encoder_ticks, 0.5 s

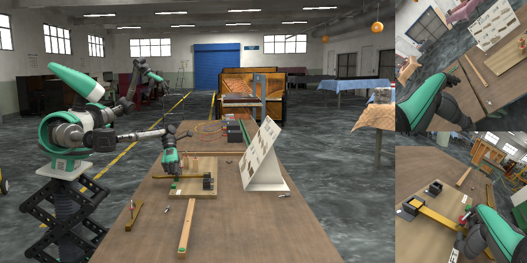R joints 102 35 -93 87 57 -110 140, 605 -233 888, 20 -2 -98, 1 -100 2, 6, tips 18 32 107, 18 60 109, 6 45 62, -10 43 56, -22 42 51. L joints 113 70 -41 104 87 -115 29, 420 354 1215, 0 0 -100, -100 0 0, 96, tips 15 12 123, 21 -106 124, 4 -106 125, -13 -107 122, -28 -104 102. Torso joints 180. Base. Camera 810 -1750 1376, -7 98 -18, 100 7 -2
3206,2449,994,3041,2697,793,3639,6,18,32,107,18,60,109,6,45,62,-10,43,56,-22,42,51,3333,2847,1578,3231,3038,736,2382,96,15,12,123,21,-106,124,4,-106,125,-13,-107,122,-28,-104,102,180,0,0,2048

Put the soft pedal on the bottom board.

3204,2445,990,3031,2698,799,3637,0,20,49,96,22,41,97,7,45,62,-10,43,56,-21,42,51,3333,2847,1578,3231,3038,736,2382,96,15,12,123,21,-106,124,4,-106,125,-13,-107,122,-28,-104,102,180,0,0,2048
